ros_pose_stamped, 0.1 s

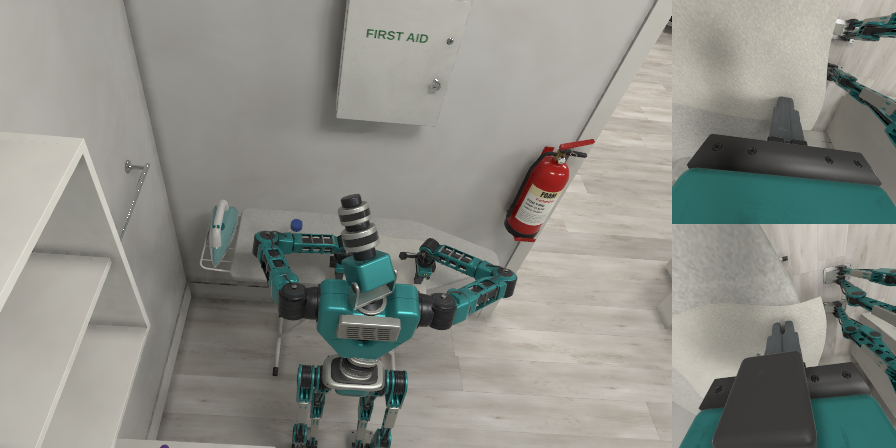R 408 -259 895, 1 0 -100, -100 0 -1, 5. L 397 60 895, 1 0 -100, -100 0 -1, 0. Camera -798 196 2576, 66 -5 -75, 2 -100 9
right_pose: {position: {x: 0.4076, y: -0.2585, z: 0.8954}, orientation: {x: -0.707, y: 0.708, z: -0.003, w: 0.004}}
right_gripper: {position: 0.0048}
left_pose: {position: {x: 0.3971, y: 0.0598, z: 0.8953}, orientation: {x: -0.707, y: 0.707, z: -0.005, w: 0.004}}
left_gripper: {position: 0.0000}

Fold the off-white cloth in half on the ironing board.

right_pose: {position: {x: 0.4031, y: -0.2592, z: 0.9077}, orientation: {x: -0.708, y: 0.705, z: -0.018, w: 0.025}}
right_gripper: {position: 0.0150}
left_pose: {position: {x: 0.3931, y: 0.0619, z: 0.9071}, orientation: {x: -0.702, y: 0.711, z: -0.037, w: 0.004}}
left_gripper: {position: 0.0150}
